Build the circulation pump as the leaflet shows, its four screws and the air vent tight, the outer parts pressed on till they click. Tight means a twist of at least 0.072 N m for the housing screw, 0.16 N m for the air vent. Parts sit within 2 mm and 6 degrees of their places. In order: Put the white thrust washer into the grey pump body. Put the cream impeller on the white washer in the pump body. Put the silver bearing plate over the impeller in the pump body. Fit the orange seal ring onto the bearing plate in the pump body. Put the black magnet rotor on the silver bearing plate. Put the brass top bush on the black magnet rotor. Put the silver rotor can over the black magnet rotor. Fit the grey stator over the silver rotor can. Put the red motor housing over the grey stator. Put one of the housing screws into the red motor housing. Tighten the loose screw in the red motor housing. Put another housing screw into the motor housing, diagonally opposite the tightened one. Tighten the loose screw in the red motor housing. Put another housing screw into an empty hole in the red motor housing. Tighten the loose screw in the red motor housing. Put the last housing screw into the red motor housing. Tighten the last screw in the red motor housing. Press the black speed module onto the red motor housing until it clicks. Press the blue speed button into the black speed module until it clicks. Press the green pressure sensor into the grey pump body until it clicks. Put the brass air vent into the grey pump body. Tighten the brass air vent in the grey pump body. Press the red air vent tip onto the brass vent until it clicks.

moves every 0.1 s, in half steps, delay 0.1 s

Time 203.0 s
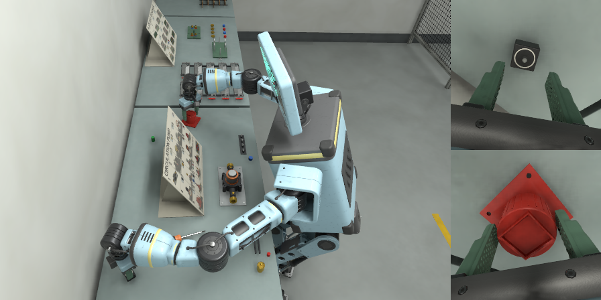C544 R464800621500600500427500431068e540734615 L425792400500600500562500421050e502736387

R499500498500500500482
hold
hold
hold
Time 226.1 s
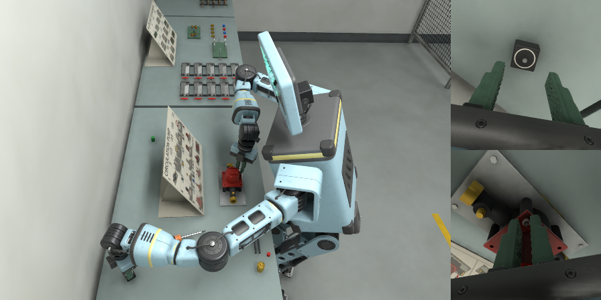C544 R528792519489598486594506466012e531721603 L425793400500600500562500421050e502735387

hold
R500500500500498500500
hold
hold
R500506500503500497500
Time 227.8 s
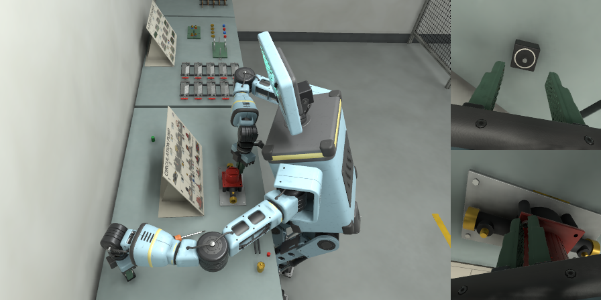C544 R528793519491599490553496415007e530724601 L425793400500600500562500421050e502736387

R500504500489610491500
R500504500488608489500e504520507
R500504500488610489500
R500504500490610488500
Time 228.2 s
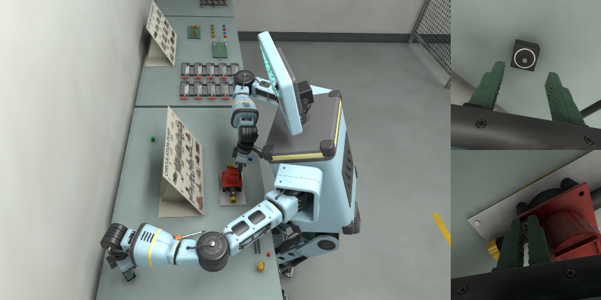C544 R528793519491599490484489402007e530728602 L425793400500600500562500421050e502736387

R500504500490608488500
R500504500489608491500
R500504500489610491500e503522503
R500504500489610491500
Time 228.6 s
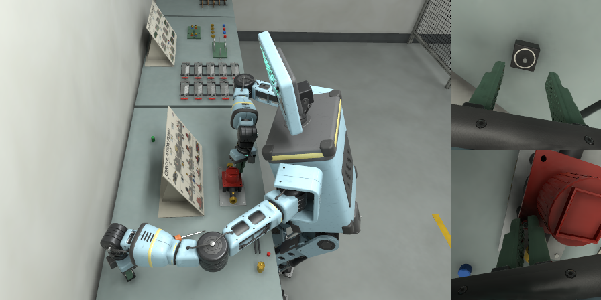C544 R528793519491599490411488455007e531733602 L425793400500600500562500421050e502736387

R500504500490608488500
R500504500490608488500
R500504500491608489500
R500504500491610489500e504522499
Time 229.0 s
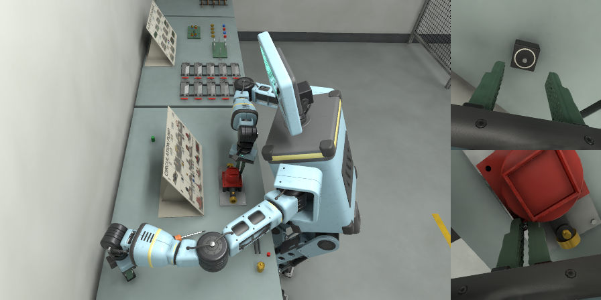C544 R528793519492599490406496535007e531738603 L425793400500600500562500421050e502736387

R500504500490610488500
R500504500490608488500
R498504501491602489500
R498504501495564494500
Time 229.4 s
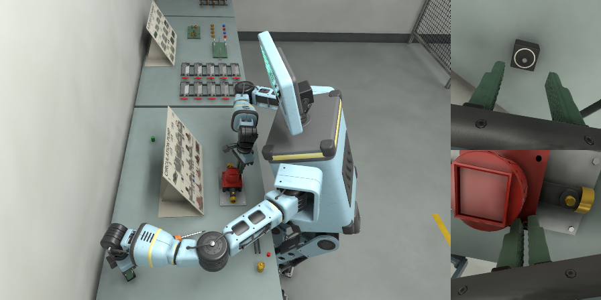C544 R528793519491599490462506592007e532744602 L426793400500600500562500421050e502735387

R498502501497522500510
R498498501495504504505
R500494500494494505500
R501492502499456508500
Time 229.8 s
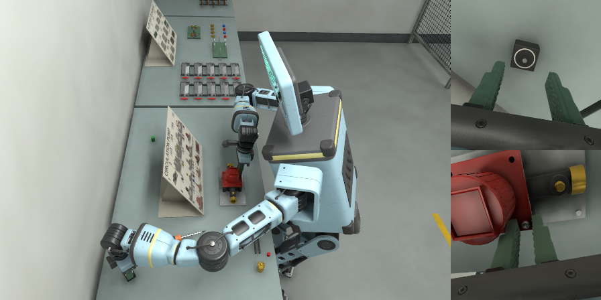C544 R528793519490599489489510599012e533746603 L425793400500600500562500421050e502735387

R503496503508414512500e498470507
R501500502512396514500
R500500500512394514500
R500500500512394514500
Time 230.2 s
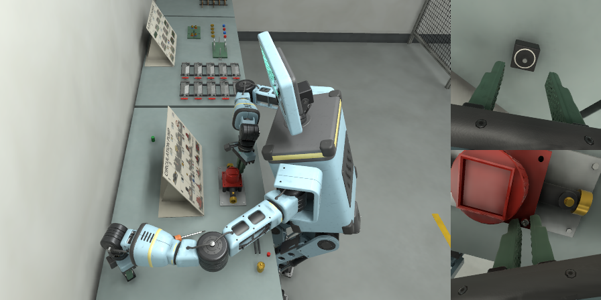C544 R528792520489598487439504579012e533741605 L425793400500600500562500421050e502736387

R500500500512394514500e496468498
R500500500512392514500
R500500500513392515500
R500500500513394515500
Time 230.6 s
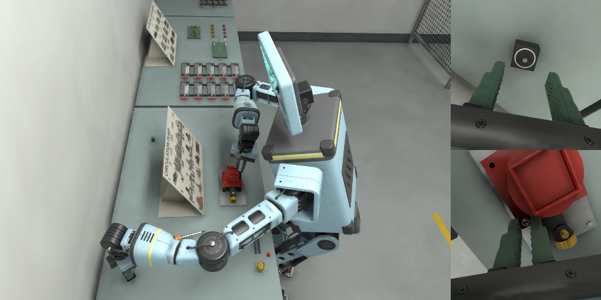C544 R528792520489598486401490510012e532735605 L425792400500600500562500421050e502735387

R500498500512394514500
R500498500513394512500e496472495
R500500500513394512500
R500500500512392514500
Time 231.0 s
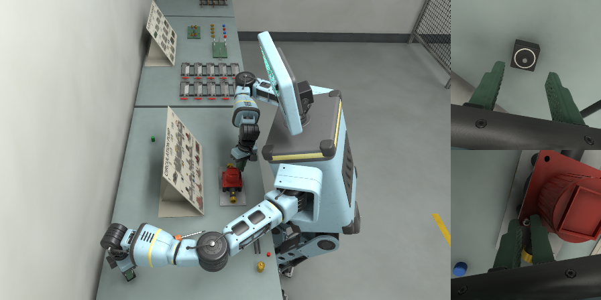C544 R528792520489599487427483434012e532730604 L425793400500600500562500421050e502736387

R500500500512392514500e499474498
R500500500512394514500
R500500500513394515500
R500500500513392515500e499476496
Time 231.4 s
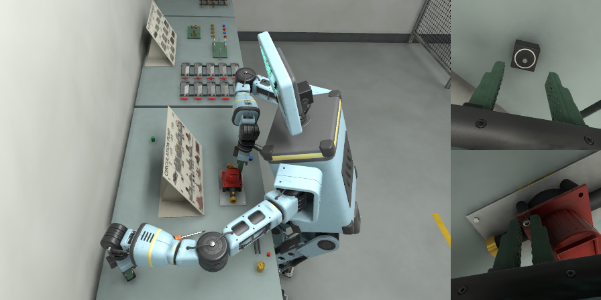C544 R528792520489598487500487401012e531725604 L425793400500600500562500421050e502736387

R500500500512392514500
R500500500513394512500
R500500500513394515500e499476493
R497500497513392515500
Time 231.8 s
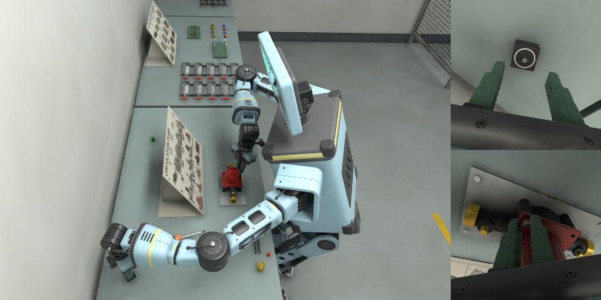C544 R528792520489598487573499432012e531721603 L425793400500600500562500421050e502736387

R496498495512400514500
R499500498508440506500
R500500500503478503500
R500500500500496500500
